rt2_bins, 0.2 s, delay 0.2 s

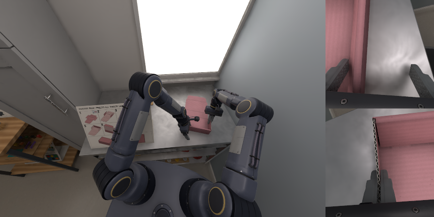R 535 -236 35, -46 2 -89, 2 100 1, 2. L 430 -91 27, -1 -43 -90, -100 4 -1, 97. Base. Head 12 52. Camera 48 15 740, 60 13 -79, 21 -98 0

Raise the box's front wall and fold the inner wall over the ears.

0 128 128 128 128 128 128 254 135 128 130 129 128 128 173 128 128 128 128 128
